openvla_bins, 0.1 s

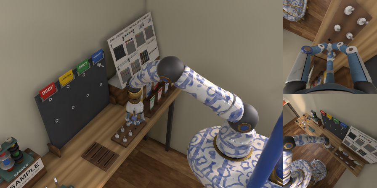R -33 143 1384, 0 76 66, -84 -35 41, 13, tips 0 -16 147, 12 7 146, -11 7 146. Base. Camera 1088, 0 -76 -65

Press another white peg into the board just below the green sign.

126 121 123 130 125 132 0 128 128 128 128 128 128 128 128 128 128 128 128
